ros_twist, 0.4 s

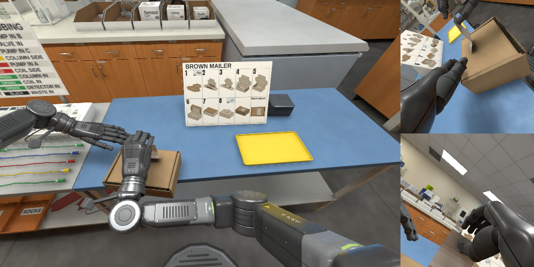R 427 175 985, 88 -1 -48, 48 0 88, 22, tips 14 28 124, 22 65 126, 4 65 125, -13 65 122, -27 67 109. L 492 351 881, 1 -14 -99, -6 99 -14, 29, tips 55 -104 75, 27 -143 96, 4 -153 103, -18 -145 98, -40 -123 85. Base. Head -3 46. Camera 87 0 1398, 67 -4 -74, -5 -100 0

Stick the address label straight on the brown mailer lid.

right_twist: {linear: {x: 0.066, y: 0.003, z: -0.004}, angular: {x: 0.00, y: -0.02, z: 0.00}}
right_gripper: {position: 0.023}
right_thumb: {thumb_x: 0.000, thumb_y: -0.003, thumb_z: 0.002}
right_index: {index_x: 0.000, index_y: 0.000, index_z: 0.000}
right_middle: {middle_x: 0.000, middle_y: 0.000, middle_z: 0.000}
right_ring: {ring_x: 0.000, ring_y: 0.000, ring_z: 0.000}
right_little: {little_x: 0.000, little_y: 0.000, little_z: 0.000}
left_twist: {linear: {x: 0.002, y: -0.001, z: 0.001}, angular: {x: -0.01, y: 0.00, z: -0.01}}
left_gripper: {position: 0.029}
left_thumb: {thumb_x: 0.000, thumb_y: 0.000, thumb_z: 0.000}
left_index: {index_x: 0.000, index_y: 0.000, index_z: 0.000}
left_middle: {middle_x: 0.000, middle_y: 0.000, middle_z: 0.000}
left_ring: {ring_x: 0.000, ring_y: 0.000, ring_z: 0.000}
left_little: {little_x: 0.000, little_y: 0.000, little_z: 0.000}
cmd_vel: {linear: {x: 0.000, y: 0.000}, angular: {z: 0.000}}
head: {pan: 0.00, tilt: 0.00}
